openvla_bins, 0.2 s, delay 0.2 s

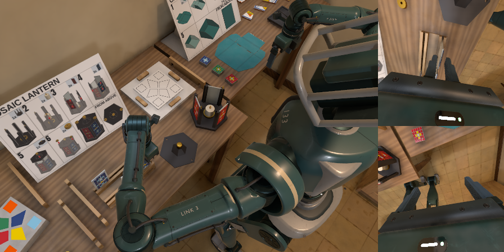R 350 -267 1123, -6 51 86, 74 -56 38, 110. L -155 106 987, -6 51 86, 74 61 -30, 20. Base. Camera 1039, 6 -51 -86

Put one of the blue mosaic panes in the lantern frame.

128 128 128 128 128 128 255 128 130 131 128 128 128 46 128 128 128
